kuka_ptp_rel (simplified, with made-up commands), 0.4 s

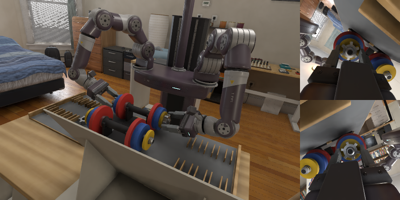R joints 24 36 37 87 -127 -77 -147, 385 -142 82, -11 90 -42, -97 -1 24, 58. L joints 23 46 27 90 -125 -81 -140, 388 135 81, -14 -94 -32, 91 0 -41, 57. Torso joints 635. Base. Camera 979 330 455, -81 -39 -43, -47 88 9

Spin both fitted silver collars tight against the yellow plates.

R: PTP_REL {A1 0.67, A2 -1.60, A3 1.44, A4 1.97, A5 -0.20, A6 0.89, A7 -1.71}
R: GRIP(56.8)
L: PTP_REL {A1 0.37, A2 -2.16, A3 0.78, A4 1.97, A5 -0.25, A6 0.30, A7 -0.63}
